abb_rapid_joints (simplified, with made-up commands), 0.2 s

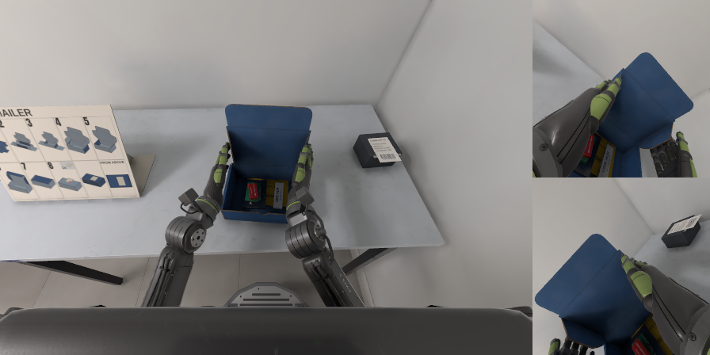R joints -10 5 -34 125 -49 -44 128, 445 -33 986, 75 64 -15, 65 -76 -3, 29, tips 55 104 74, 28 143 98, 4 153 102, -18 144 98, -40 122 85. L joints -16 6 -14 127 21 -28 67, 428 47 978, 46 -88 -14, -88 -47 1, 30, tips 55 -104 74, 28 -143 97, 5 -154 101, -18 -144 98, -40 -123 85. Torso joints 461. Base. Head 0 55. Camera 93 0 1419, 57 0 -82, 0 -100 0
T_ROB_R: MoveAbsJ [-10.1,4.8,-34.4,124.8,-49.1,-43.7,128.4], v10, fine, tool0;
T_ROB_R: g_MoveTo 29.1;
T_ROB_R: Set_thumb [55.4,103.8,74.1];
T_ROB_R: Set_index [27.8,142.8,98.0];
T_ROB_R: Set_middle [4.3,153.1,101.9];
T_ROB_R: Set_ring [-18.1,144.4,97.7];
T_ROB_R: Set_little [-40.0,122.4,84.8];
T_ROB_L: MoveAbsJ [-15.7,6.0,-14.2,126.6,21.3,-27.8,67.2], v10, fine, tool0;
T_ROB_L: g_MoveTo 29.8;
T_ROB_L: Set_thumb [55.2,-103.9,74.4];
T_ROB_L: Set_index [27.9,-143.4,96.9];
T_ROB_L: Set_middle [5.5,-154.1,101.3];
T_ROB_L: Set_ring [-18.0,-144.3,97.8];
T_ROB_L: Set_little [-40.2,-123.1,84.8];
Set_torso [461.3];
Set_base [0.0,0.0,0.0];
Set_head [0.0,55.1];

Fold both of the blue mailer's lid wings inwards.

T_ROB_R: MoveAbsJ [-11.4,8.2,-37.3,125.3,-53.6,-43.6,134.4], v100, fine, tool0;
T_ROB_R: g_MoveTo 26.9;
T_ROB_R: Set_thumb [55.5,103.2,74.2];
T_ROB_R: Set_index [26.8,140.7,99.8];
T_ROB_R: Set_middle [4.3,153.3,102.1];
T_ROB_R: Set_little [-40.0,122.0,85.2];
T_ROB_L: MoveAbsJ [-18.6,8.9,-15.9,125.5,22.9,-19.8,65.6], v100, fine, tool0;
T_ROB_L: g_MoveTo 27.2;
T_ROB_L: Set_thumb [56.0,-103.5,75.0];
T_ROB_L: Set_index [27.2,-138.5,102.2];
T_ROB_L: Set_middle [5.2,-152.7,103.4];
T_ROB_L: Set_ring [-17.9,-144.4,97.7];
T_ROB_L: Set_little [-40.1,-122.7,85.2];
Set_base [-0.1,-0.1,0.0];
